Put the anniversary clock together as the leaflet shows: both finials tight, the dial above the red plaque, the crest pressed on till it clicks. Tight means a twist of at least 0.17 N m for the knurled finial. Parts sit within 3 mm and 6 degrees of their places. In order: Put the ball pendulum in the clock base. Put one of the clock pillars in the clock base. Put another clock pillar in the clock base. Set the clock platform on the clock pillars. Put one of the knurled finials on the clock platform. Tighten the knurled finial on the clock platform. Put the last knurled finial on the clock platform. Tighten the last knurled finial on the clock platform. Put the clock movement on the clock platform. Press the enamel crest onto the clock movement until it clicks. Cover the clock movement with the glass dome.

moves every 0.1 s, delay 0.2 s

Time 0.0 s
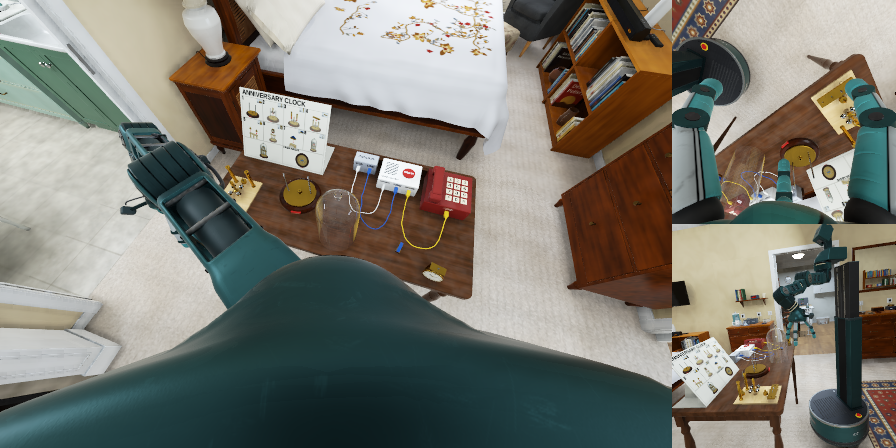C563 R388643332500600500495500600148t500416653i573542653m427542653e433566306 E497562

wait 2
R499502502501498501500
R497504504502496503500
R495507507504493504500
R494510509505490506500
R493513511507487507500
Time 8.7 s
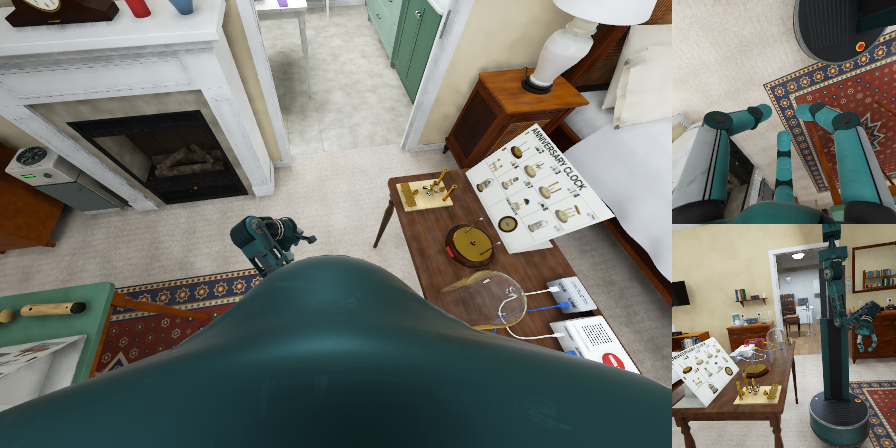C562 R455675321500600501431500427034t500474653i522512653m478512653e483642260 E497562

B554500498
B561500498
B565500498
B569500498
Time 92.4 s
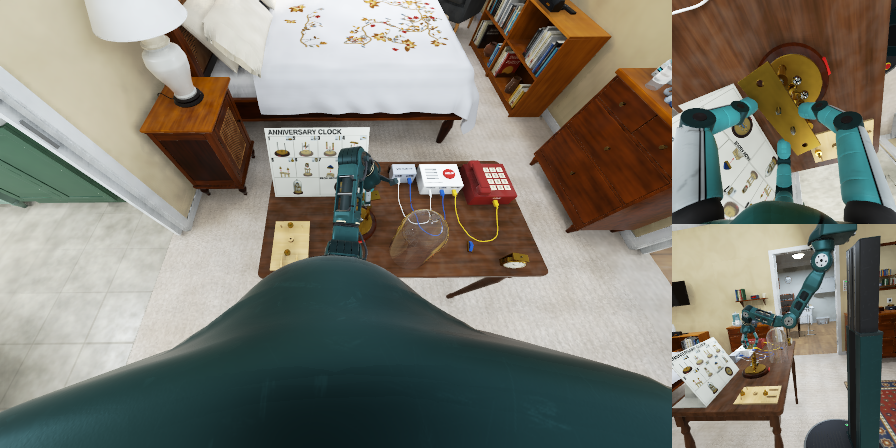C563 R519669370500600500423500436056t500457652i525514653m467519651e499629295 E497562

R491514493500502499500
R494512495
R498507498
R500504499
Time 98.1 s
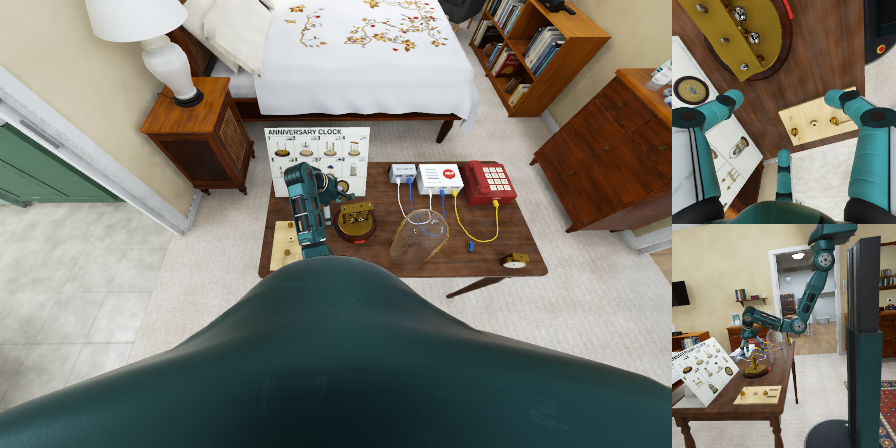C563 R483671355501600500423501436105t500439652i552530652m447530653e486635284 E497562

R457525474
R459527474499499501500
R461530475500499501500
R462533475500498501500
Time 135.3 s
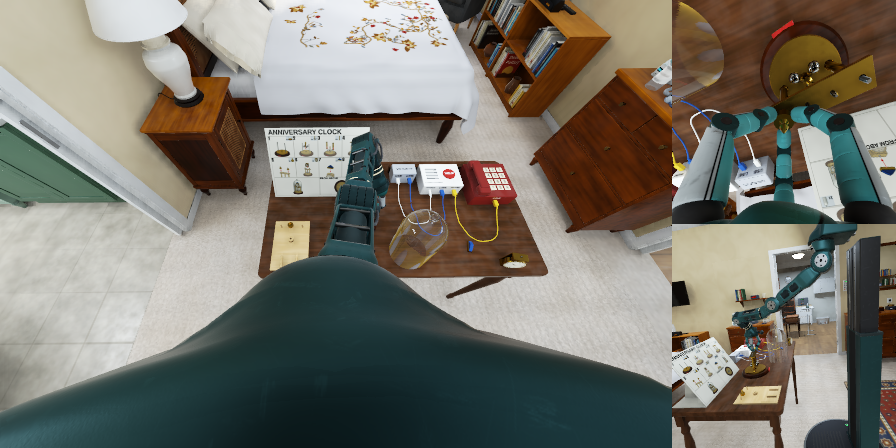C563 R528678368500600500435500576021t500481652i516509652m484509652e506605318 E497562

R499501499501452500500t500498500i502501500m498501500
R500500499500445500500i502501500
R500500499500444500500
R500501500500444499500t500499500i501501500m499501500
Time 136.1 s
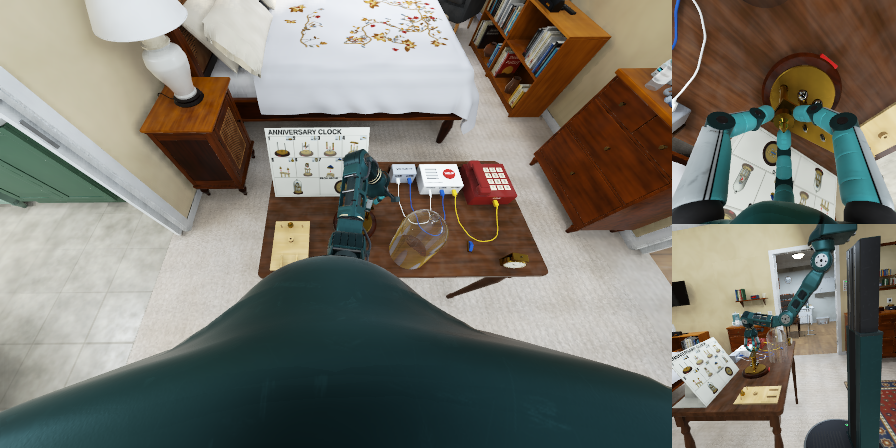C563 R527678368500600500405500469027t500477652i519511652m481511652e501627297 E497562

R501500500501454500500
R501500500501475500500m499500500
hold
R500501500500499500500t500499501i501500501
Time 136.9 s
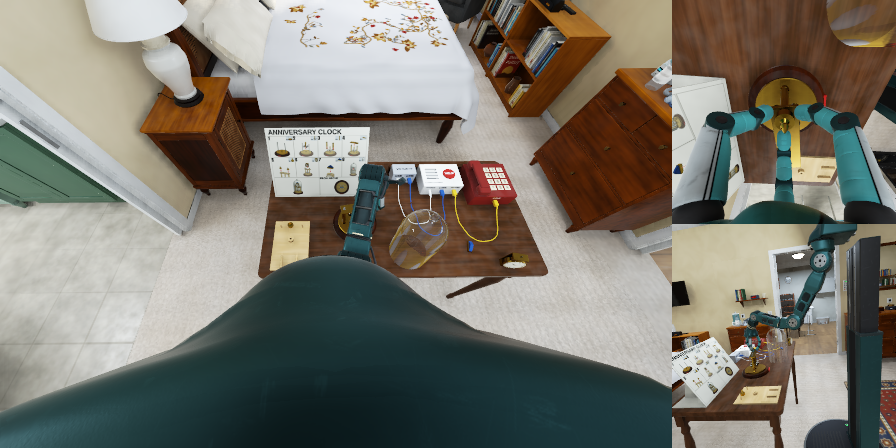C563 R528678368500600500457500410031t500476653i521512653m480511652e504632289 E497562

R500500500500504500500t500506500i495497500m504498500
R500500500500504500500t500501500i495497500m505497500
R499500500500513500500t500503499i497498499m503498499
R500500500499531500500t500506497i493496496m507496496
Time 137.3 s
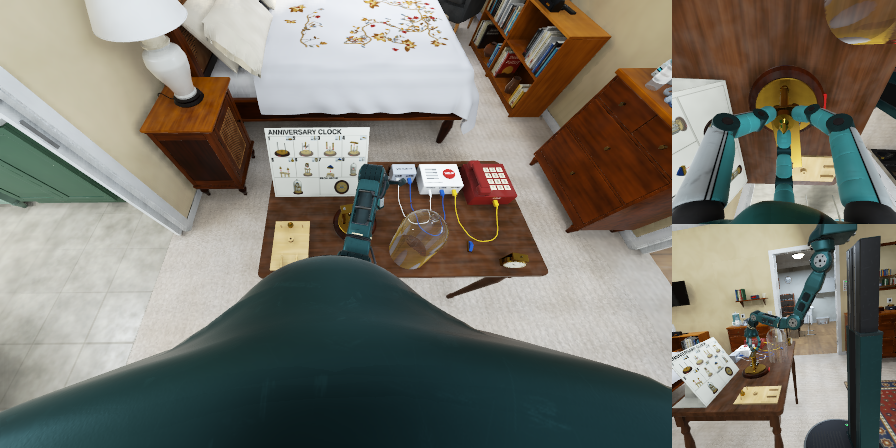C563 R528678368500600500454500411023t500481653i517510653m483510653e504632289 E497562

R500501500499547500500t500510496i490494494m510494494
R500500501500554500500t500511495i489494494m510494494
R500499501500555500500
R500499501500555500500m510494495
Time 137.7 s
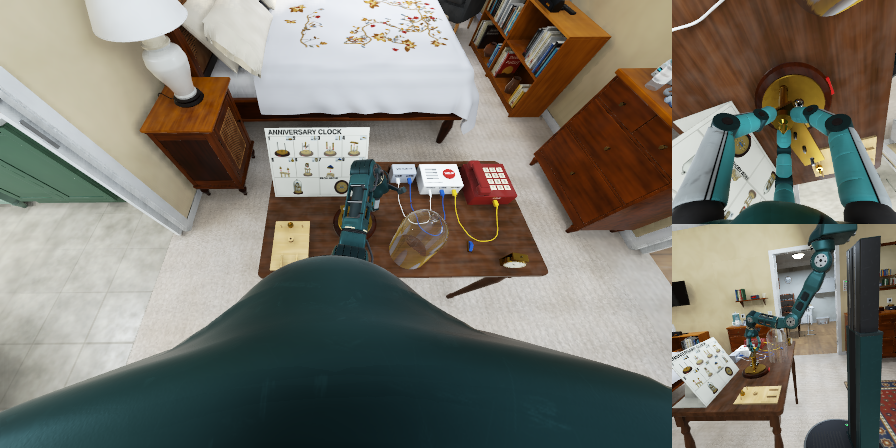C563 R528678367500600500418499442020t500481653i515509652m484509652e502630292 E497562

R500499501500555500500t500509496
R500499501500555500500
R500499501499555500500
R500499501499555500500
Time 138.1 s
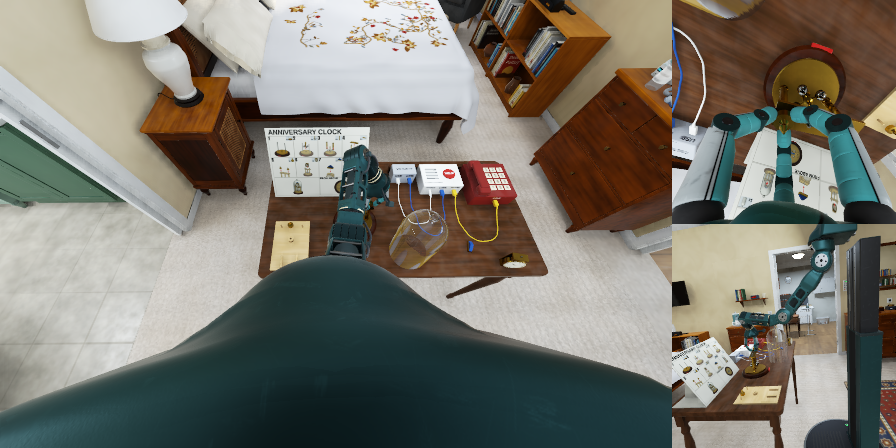C563 R527678368499600501401499516019t500482652i515509652m485509652e502622303 E497562

R500498500499545500500
R500498499500525500500
hold
hold
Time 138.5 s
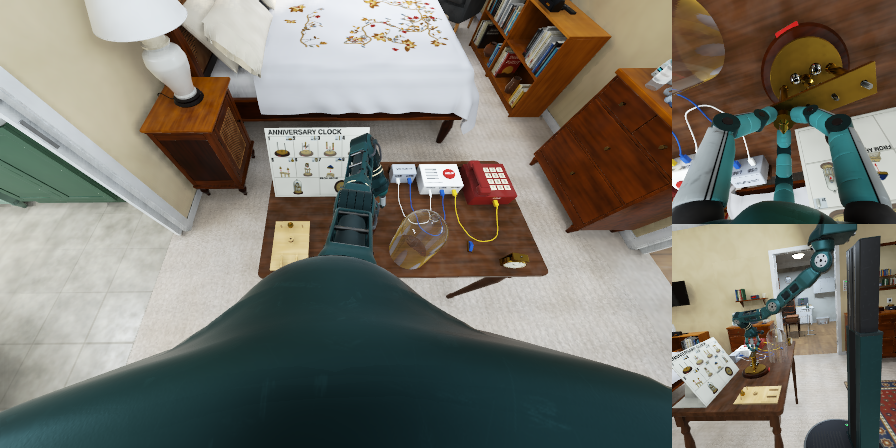C563 R527678367500600500433500575019t500482652i515509652m484509652e505607316 E497562

hold
hold
R500499500500498500500t500505498i494496497m506496497
R500499500500493500500t500501500i499500500m501500500
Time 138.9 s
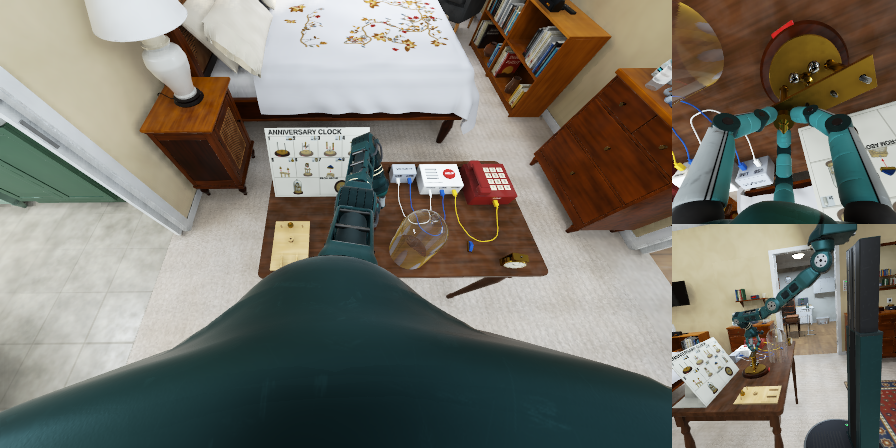C563 R528678367500600500435500576019t500482652i515509652m484509652e506605317 E497562

R500500501500476500500t500499500i501500500m499500500
R500500501500457500500t500498500i501501500m498501500
R499501500501447500500t500498499i501501499
R499501499501445500500t500498499i502501499m497502500
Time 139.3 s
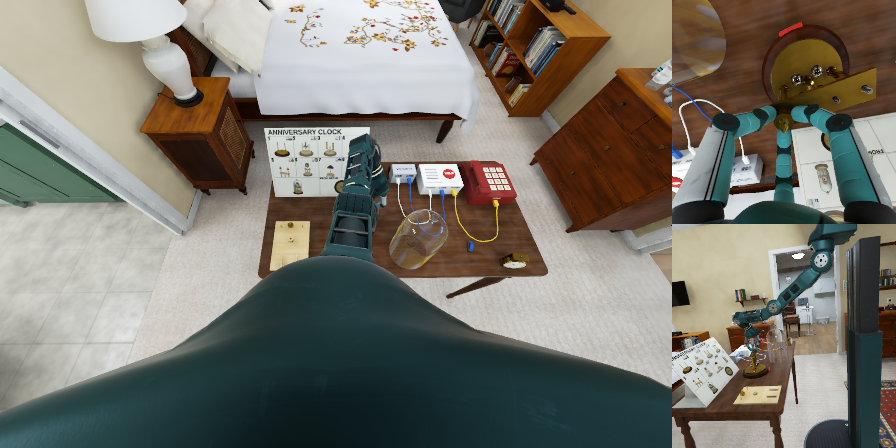C563 R528678368500600500420500560023t500480653i517510653m483510653e505609315 E497562

R500501499500444500500t500497500i503501500
R500500499500444499500t500498500i502501500
R501500499500445499500i502501500
R500501499501445500500m499501500
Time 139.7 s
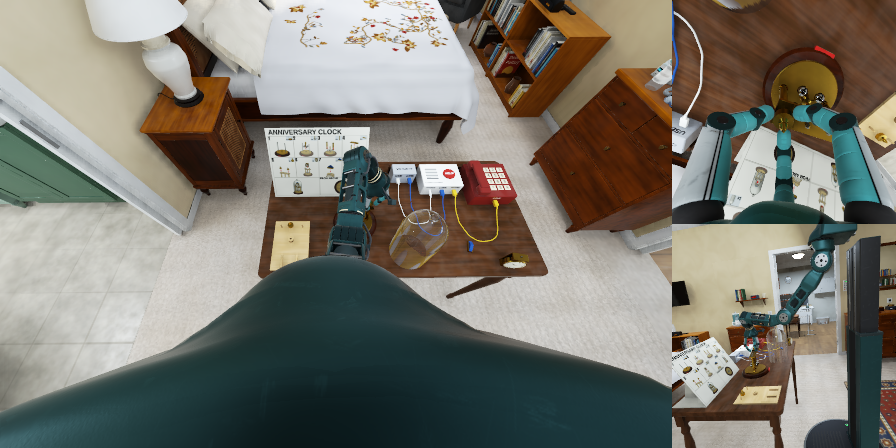C563 R527678368499600500401499486028t500477652i519511652m481511652e502623302 E497562

R500501499501445500500
R501500499501448500500
R501499500500466500500
R501500501500486500500
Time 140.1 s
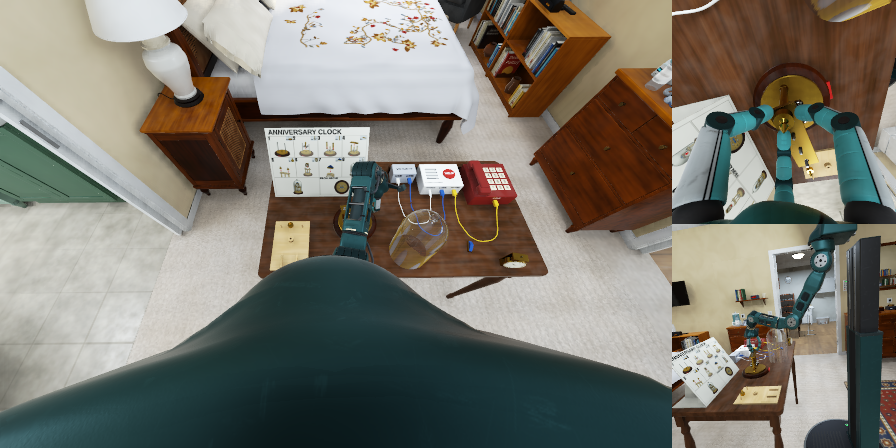C563 R527678368500600500439500421031t500476652i521512652m480512652e503631291 E497562

hold
hold
hold
R500500499
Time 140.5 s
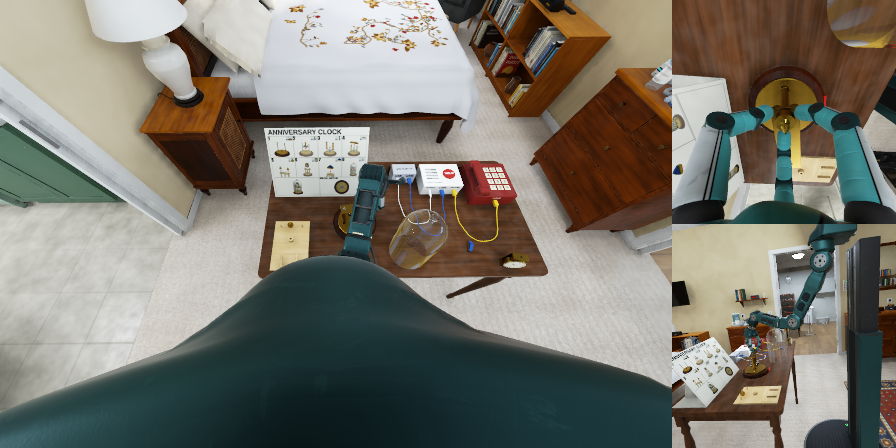C563 R528678368500600500457500410030t500476652i521512652m480512652e504632289 E497562

R500500499500501500500t500505500i496498500m504498500
R500500499500503500500
R500500500500504500500t500505500i496498500
R500499500500504500500t500505500i496498500m504498500
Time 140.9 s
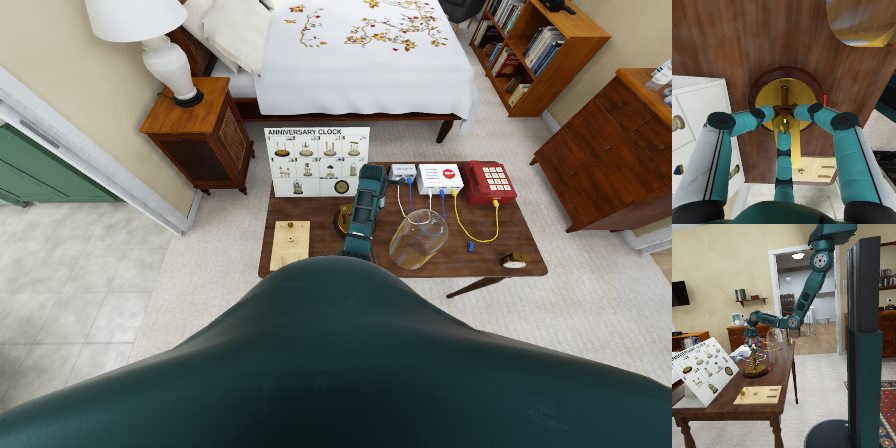C563 R528678368500600500456500410027t500479652i519511652m481511652e504632289 E497562

R500500500500514500500t500500499i498499500m499500500
R499500500500533500500t500503498i496498498m504498498
R499500500499548500500t500507496i492495495m509495495
R500500500500554500500t500509497i490494495m510494495
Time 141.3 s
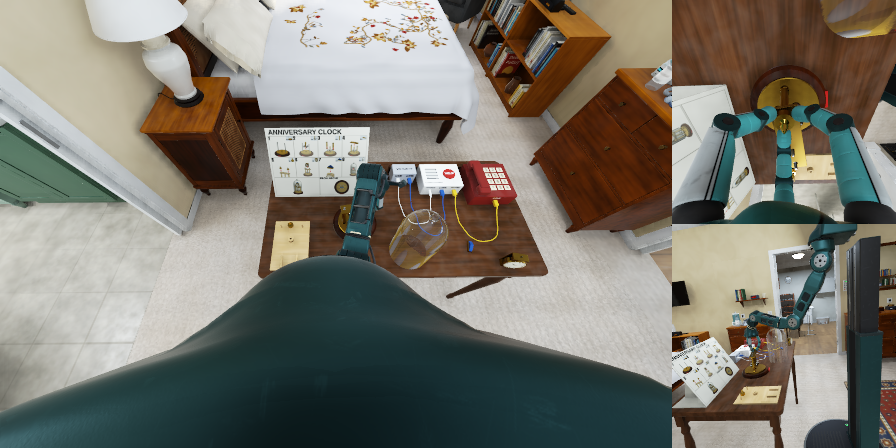C563 R528678368500600500443500418023t500481653i517510653m483510653e504632289 E497562

R500499500500555500500t500509496i490494495m510494495
R500499500500555500500
R500499500499555500500
R500499500499555500500
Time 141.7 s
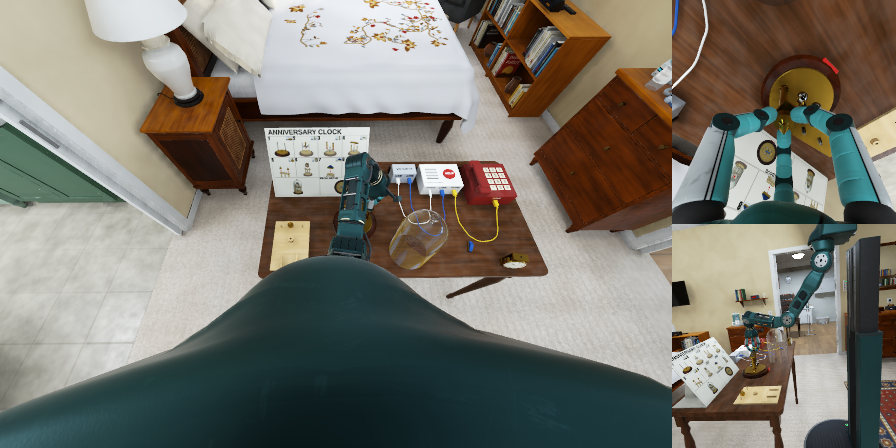C563 R528678367499600501402499479020t500482652i516509652m484509652e502627297 E497562

R500499500499555500500
R500499501499553500500
R500499501499543500500
R500499500500524500500
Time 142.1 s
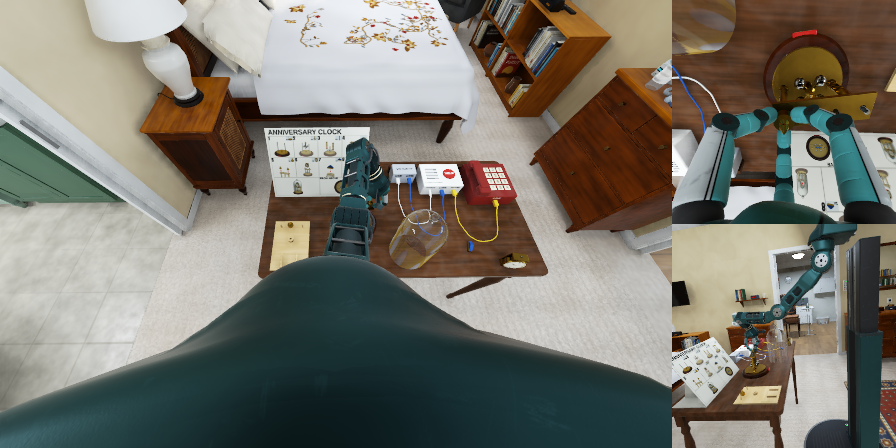C563 R528678368499600500416499554019t500482652i516509652m484509652e503615310 E497562

hold
Rt500506498i494496497m505496497
Rm506496497
R500499500500499500500t500503499i497498499m503498499
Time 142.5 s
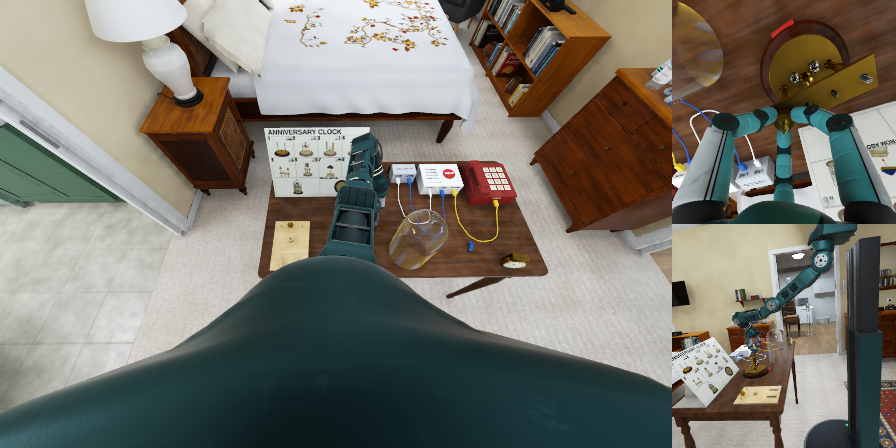C563 R528678368500600500436500576019t500482652i516509652m485509652e506605318 E497562

R500500500500498500500t500501500i499500500m501500500
R500500500500488500500t500499500i501500500m499500500
R500500500500469500500t500498499
R499500500500453500500t500498499i501501499m498501499
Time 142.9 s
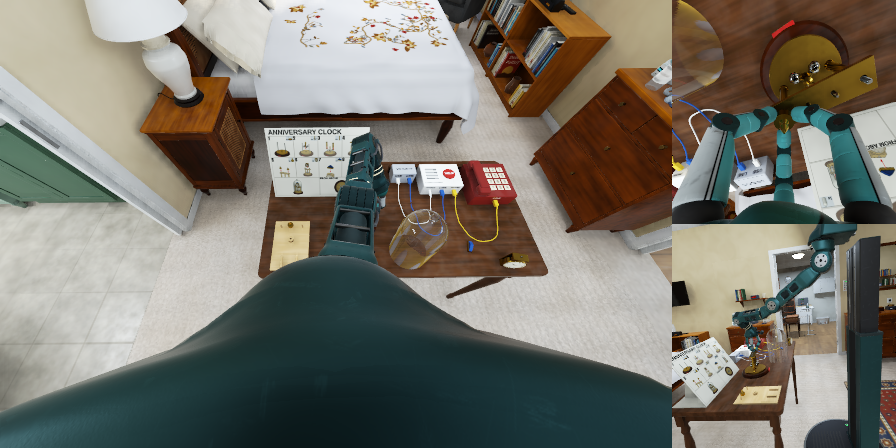C563 R528678368500600500433500575021t500481653i517510653m484509652e506605317 E497562

R499501499500446499500t500498499i502501499
R500501499501445499500m498501500
R500501499500445500500t500499500
R500500499500445500500m498501501
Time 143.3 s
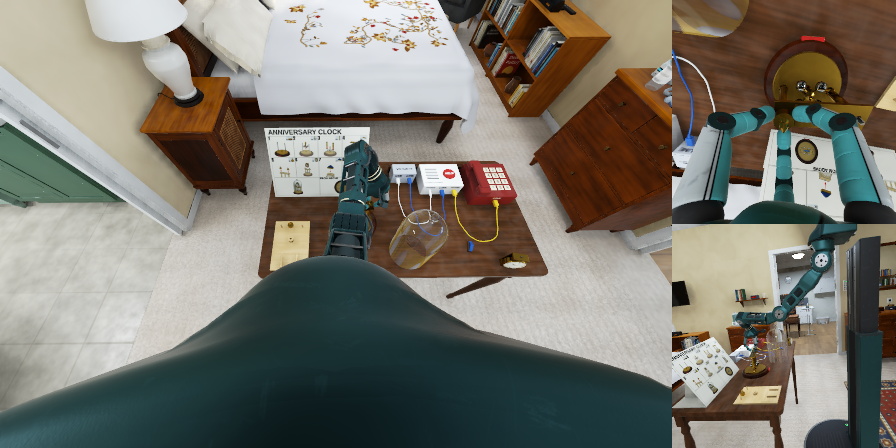C563 R527678368500600500402500519026t500478652i518511652m482510651e502618308 E497562

R500500499500444500500t500499501i501501501
R500500499501444500500
R501500499501445500500
R501501500501453500500t500499500m499501500
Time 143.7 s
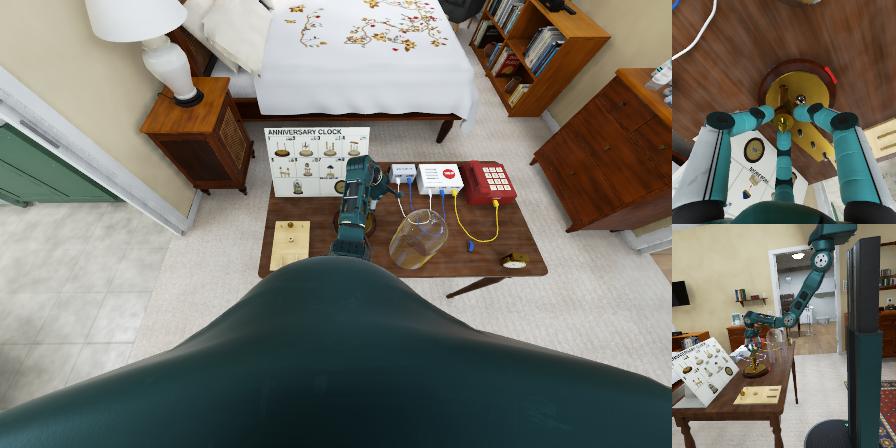C563 R527678368500600499417499444029t500477652i520511652m481511652e502628295 E497562

R501500500501473500500
hold
hold
hold
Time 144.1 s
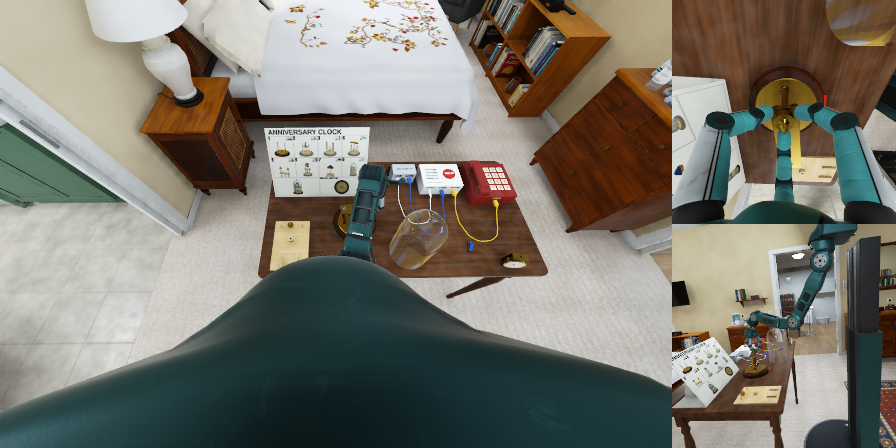C563 R527678368500600500457500410030t500476652i520512653m480511652e504632289 E497562

Rm498501501
hold
R499501499
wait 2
Rm497502501
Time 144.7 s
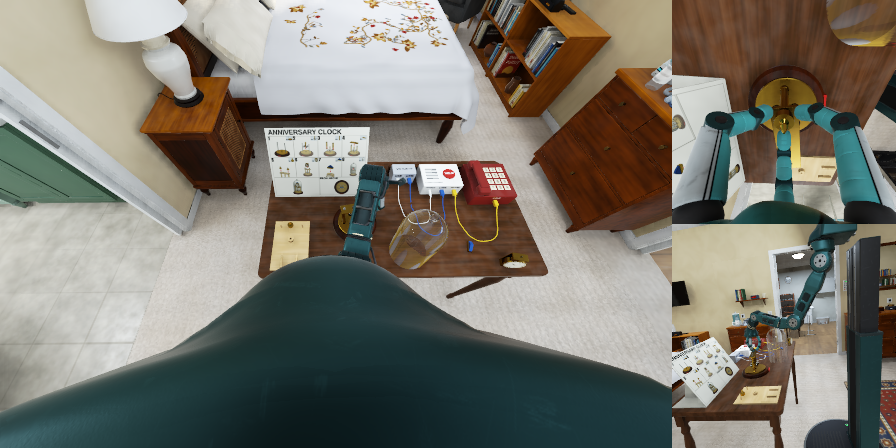C563 R527678368500600501456500410030t500476652i520512653m481511652e504632288 E497562

hold
R500501499t500504500i496498500m502499501
R500501499500502500500t500505500i495497500m503498501
R500501499500503500500
R500501500500504499500t500505500i495497500m504498500
R500500500499511500500t500502499i498499499m502499499
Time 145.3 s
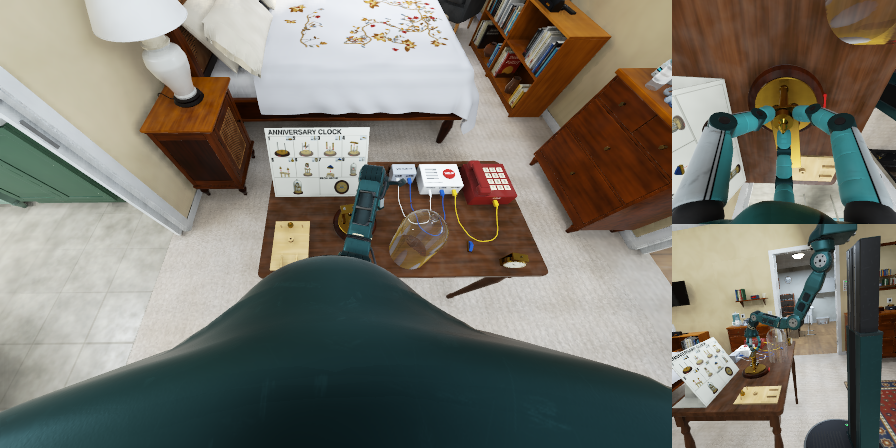C563 R527678367499600501455500411023t500479652i517510653m483510653e504632288 E497562

R500500500499529500500t500505498i494497497m506497497
R500501500500546500500t500508496i490494494m510494494
R500500500500554499500t500509496i489494494m511494494
R500500500500555500500i490494495
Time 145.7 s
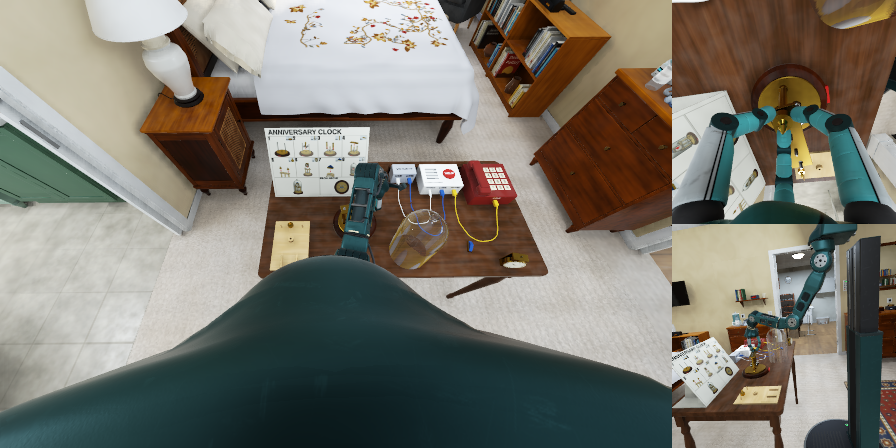C563 R527678367499600500432499427021t500480653i516509652m484509652e503631290 E497562

R500499500500555500500
R500499500499555500500
R500499500499555500500
R500499500499555500500
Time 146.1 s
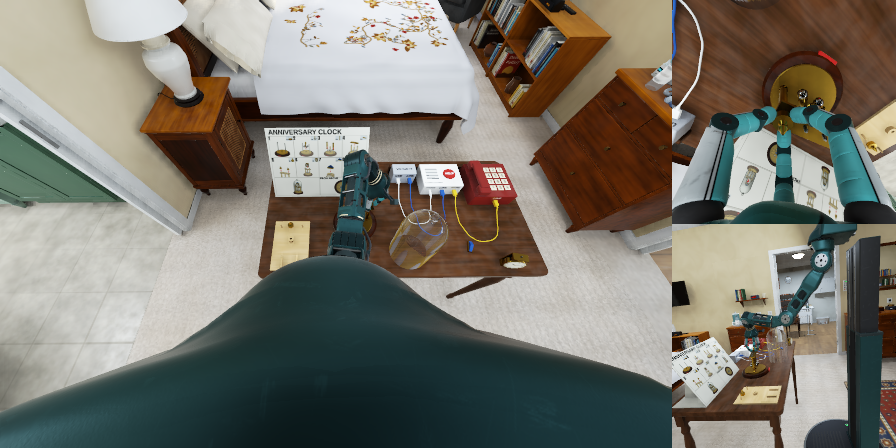C563 R527678367499600501400499495020t500481652i515509652m485509652e501625299 E497562

R501499500500555500500
R501498499500546500500
R501498498499527500500
hold
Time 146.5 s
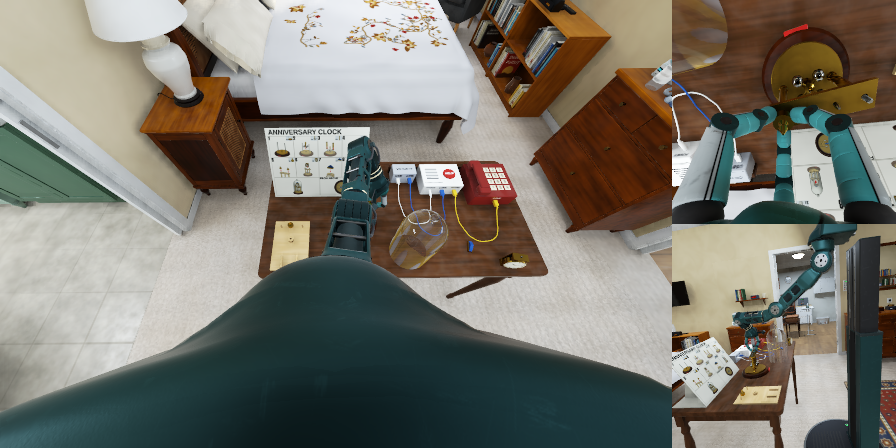C563 R527678368500600501425499566020t500481652i515509652m485509652e504612313 E497562

hold
hold
R500499499500500500500
hold
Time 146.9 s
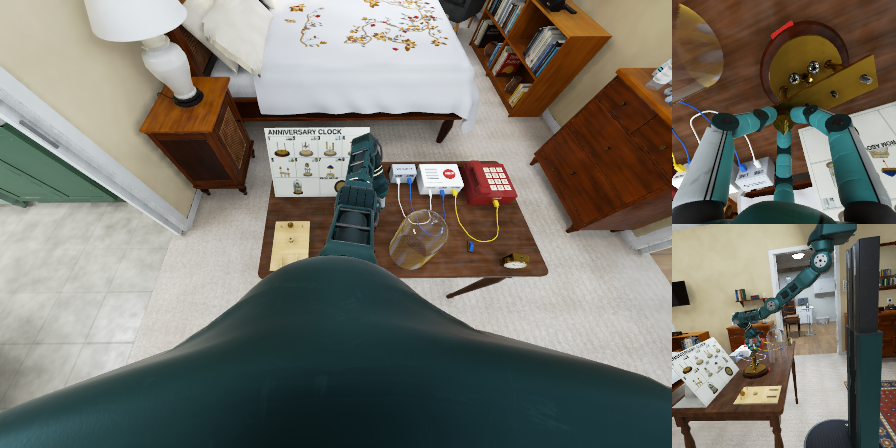C563 R527678367500600500436500577020t500481652i515509652m484509652e506605317 E497562

R500499499
hold
Rt500505498i493496497m508495497
R500499499501497500500t500501499i498499499m502499499
R500499500501491500500t500499500i501500500m499500500
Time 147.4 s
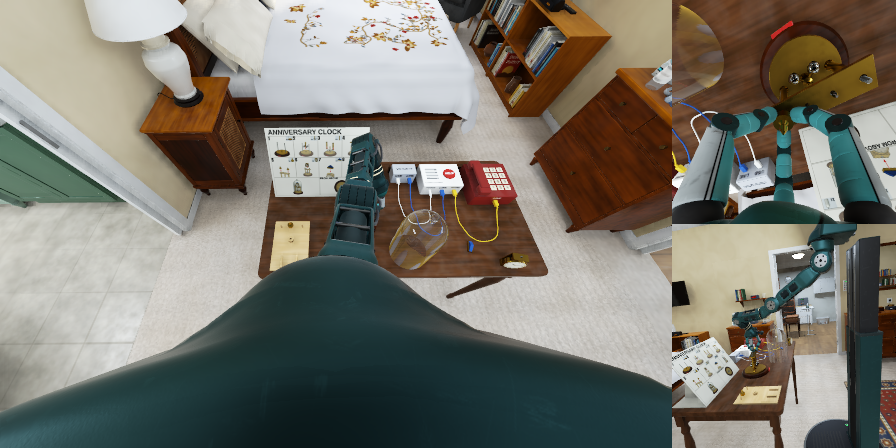C563 R527678367500600499436500577020t500481652i515509652m484509652e506604318 E497562

R500500500501473500500t500499500i501501500m499501500
R499500500500455500500t500498500i502501500m499501500
R499500500500445500500t500498500m498501500
R499500500500444500500t500497500i502501500m498501500
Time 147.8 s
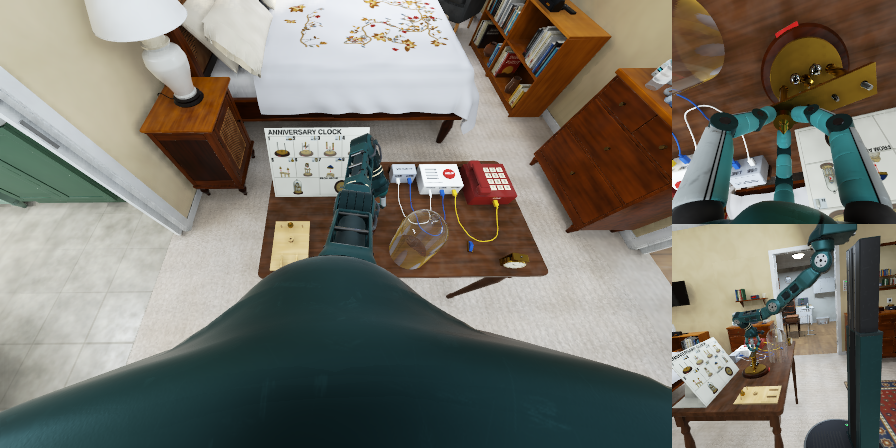C563 R527678368500600500425500566023t500480652i517510653m483510653e504609315 E497562

R500500500501444500500
R500500500501444500500t500499500i502501500m498501500
R501500500501445500500i502501500
R501500499501445499500
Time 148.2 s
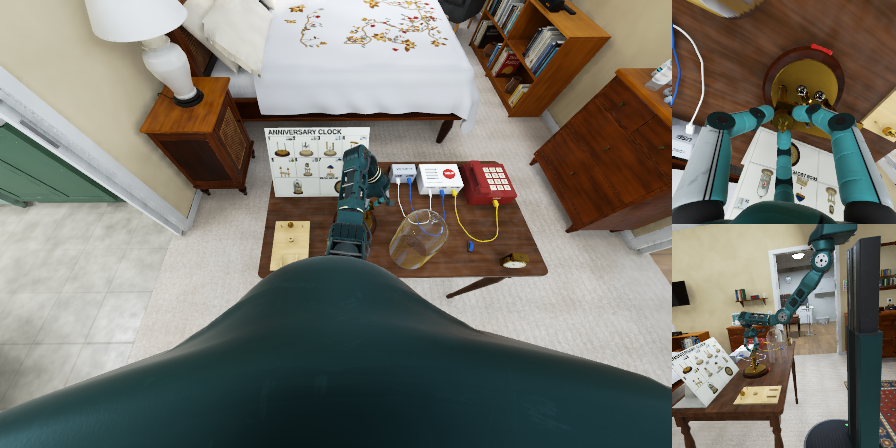C563 R527678368499600500400499494028t500477652i518511653m481511653e501623302 E497562

R501500499501445500500
R501500500501449500500
R501500501501468500500
hold
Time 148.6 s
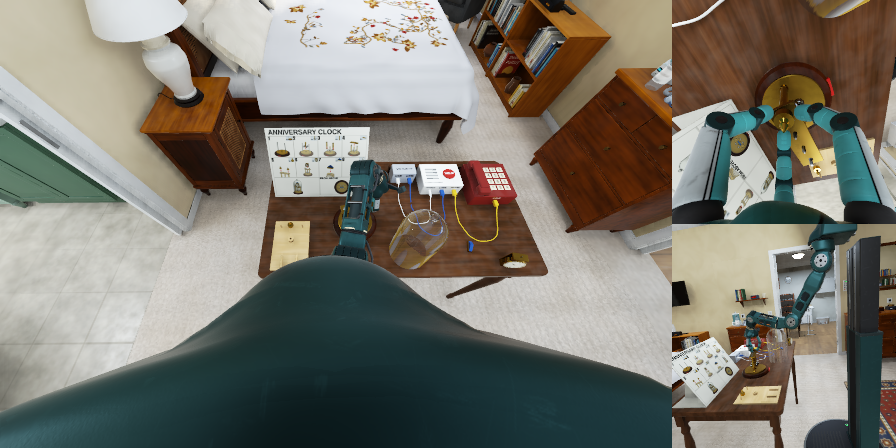C563 R527678368500600500433499425030t500477652i520512653m480512653e503631291 E497562

R500501500
hold
Rt500503500i497498500m503498500
R500500499500502500500t500504500i495497500m504498500
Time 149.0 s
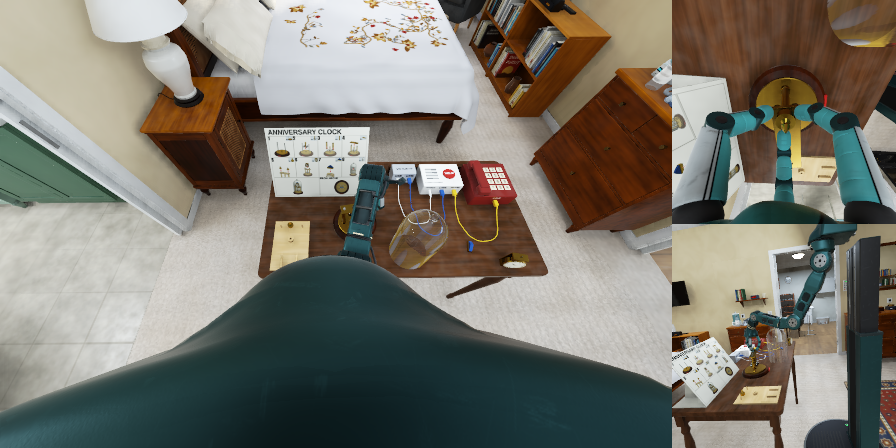C563 R527678368500600501457500410030t500477652i520512653m480512652e504632289 E497562

R500500499500503500500t500504500m504498500
R500500499500504500500t500504500i498499500m504498500
R500500500499508500500t500504500i500500499m501500500
R499500500499526500500t500502499i495497498m504498498
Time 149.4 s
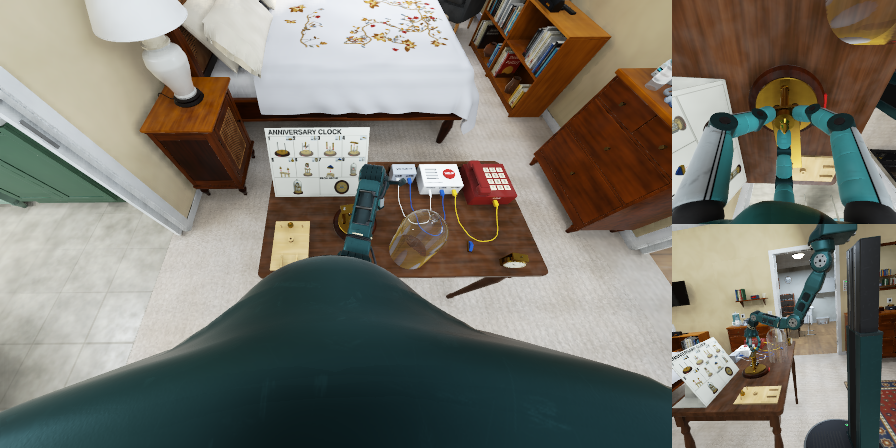C563 R528678368500600501455500411023t500480652i517510653m483510653e504632289 E497562

R499500499499544500500t500505498i490494496m508496496
R499500499500553499500t500505497i490494496m508495496
R500500500500554499500t500507497i491495496
R500500500500555500500t500508496i491495495m509495495
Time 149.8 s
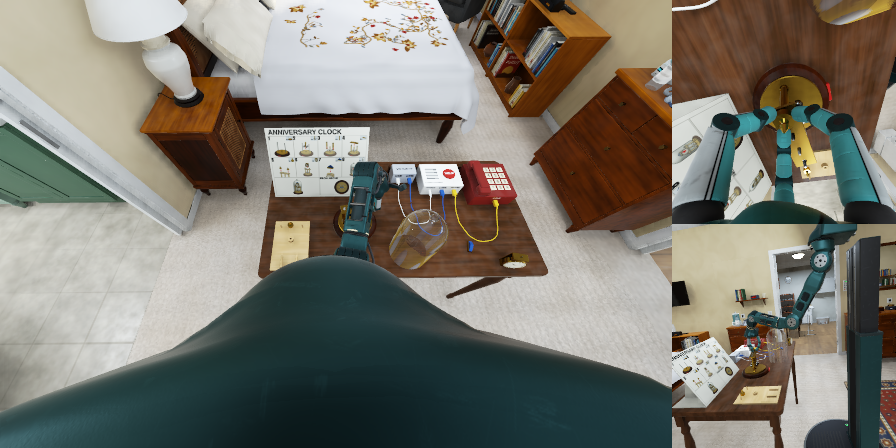C563 R527678367499600500428499431021t500481653i516509652m484509652e503631291 E497562

R500500500500555500500t500509496i490494495m510494495
R500500501499555500500
R500500501499554500500
R500499500499555500500m509494495
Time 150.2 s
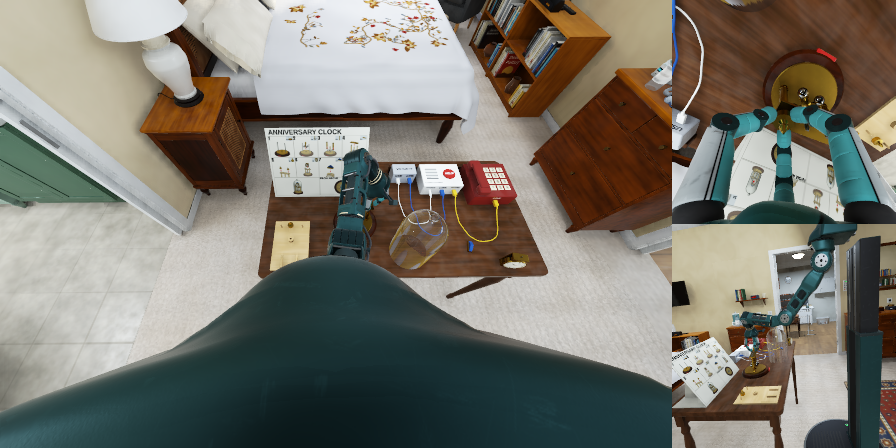C563 R528678367499600501400499501019t500481652i515509652m485509652e502623302 E497562

R499499500500550500500
R499499499499531500500
R500499499500512500500
R500499499500502500500
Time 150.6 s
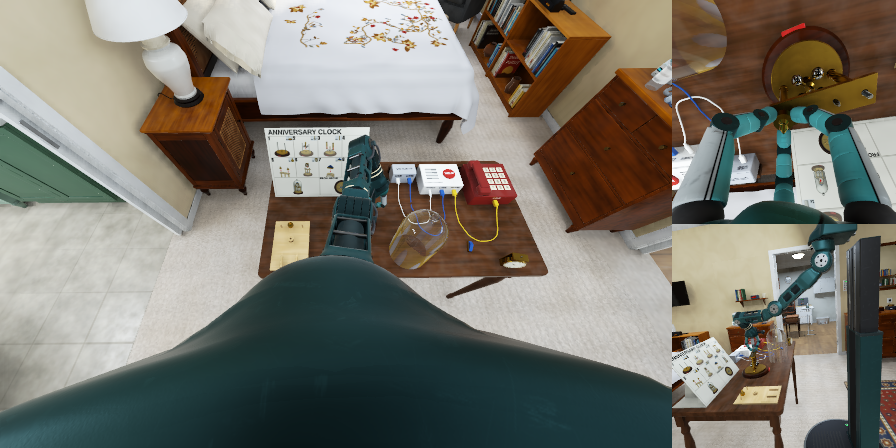C563 R527678368500600500428500569019t500481652i515509652m485509652e505608315 E497562

hold
hold
R500499500500498500500t500506498i493495497m507495497
R500500500500493500500t500502499i498499499m502499499
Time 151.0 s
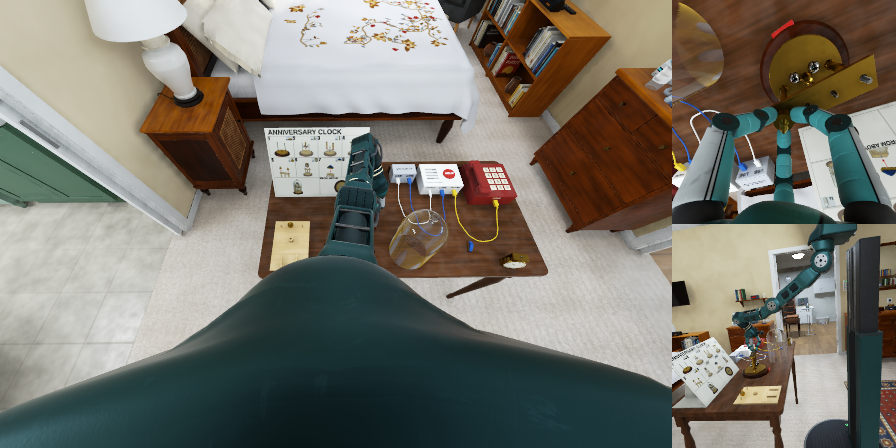C563 R528678367500600500436500576019t500482652i515509652m484509652e506605317 E497562

R499500501500476500500t500499500i501500500m499500500
R499501501500457500500t500499500m499501500
R500501500500446500500t500498500i501501500m498501500
R500501500501444500500i502501500m498501500
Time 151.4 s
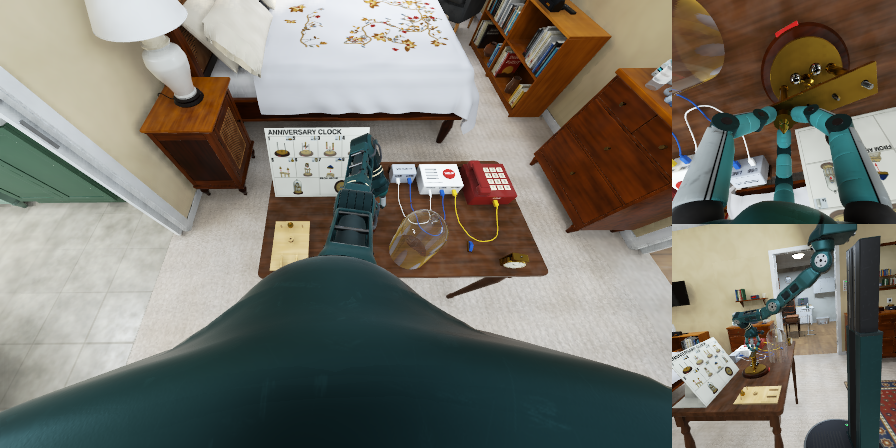C563 R527678368500600500425500567022t500480652i516509653m484509652e504608315 E497562

R500500500501444500500t500498500i503502500m497501500
R500500499501445500500
R501500499500445499500i501501500
R501501499500445499500i501501500
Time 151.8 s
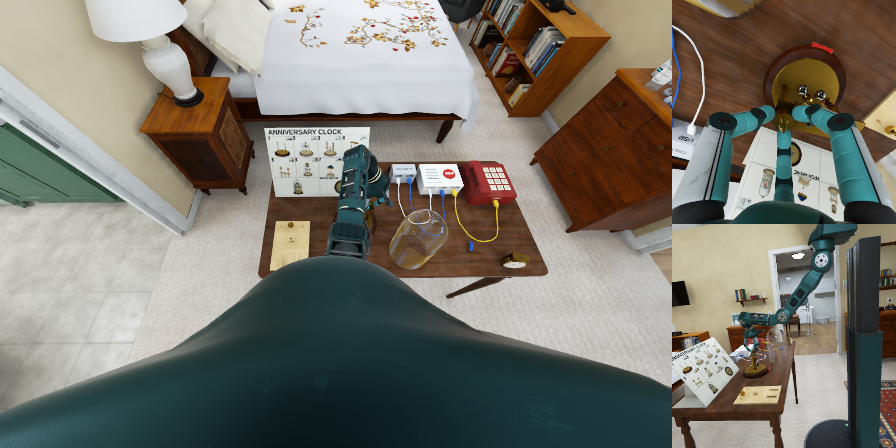C563 R527678368499600500400499496026t500478653i518511653m482511652e502623302 E497562

R501500499501444500500
R501500500501448500500
R501499500501466500500t500499500m499501501
hold
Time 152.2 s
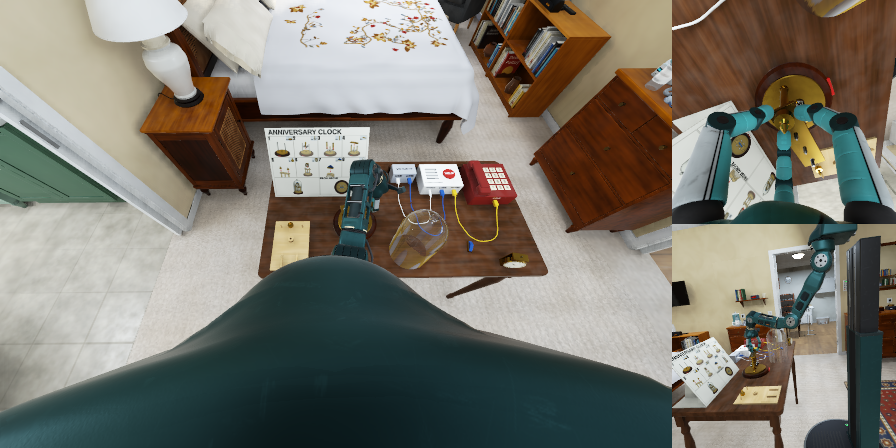C563 R527678368500600499432499427029t500477653i520512653m480511652e503631291 E497562

hold
Rm499501500
Rt500503500i497498500m503498500
R500501500500502500500t500506500i495497500m505497500
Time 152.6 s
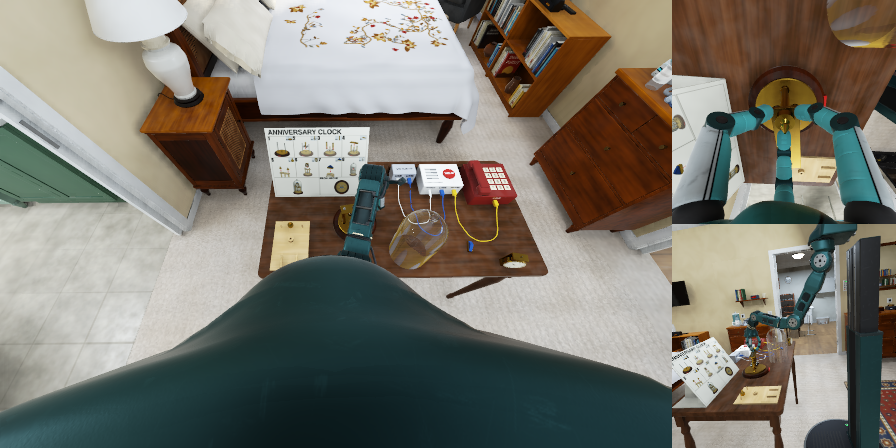C563 R528678368500600500457500410030t500476653i520512653m480512653e504632289 E497562

R500501500500503500500
R500500500500504500500t500506500i495497500m505497500
R500500500500507500500t500502499i497498498m503498498
R500501500499524500500t500505497i493496496m507496496
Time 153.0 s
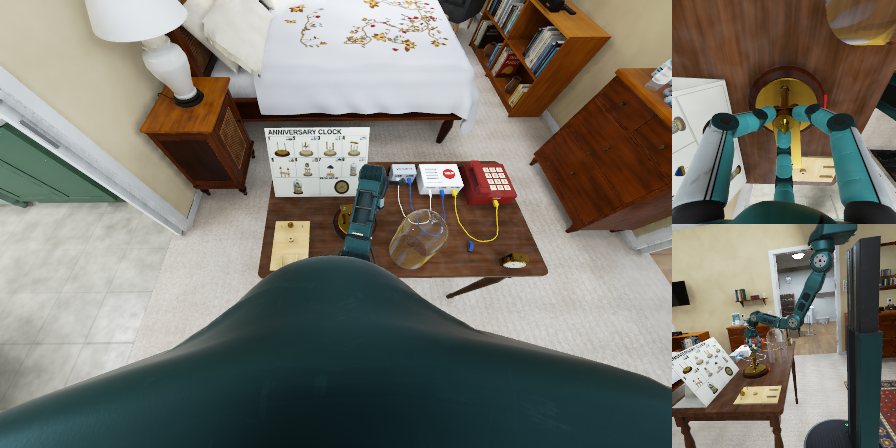C563 R528678368500600500455500411023t500481653i517510653m483510653e504632289 E497562

R500501499499542500500t500508496i489494494m511494494
R499500500500552500500t500509496i489493494m512493494
R499500500500554500500
R499499500500555500500
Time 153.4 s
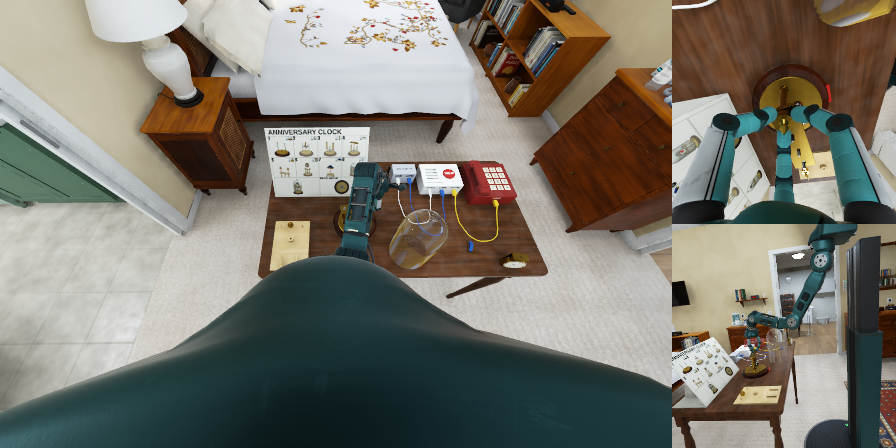C563 R528678368499600500429499430020t500482652i516509652m484509652e503631291 E497562

R499499500499555500500
R499500500499555500500i490494495
R499499500499555500500
R499499500500555500500
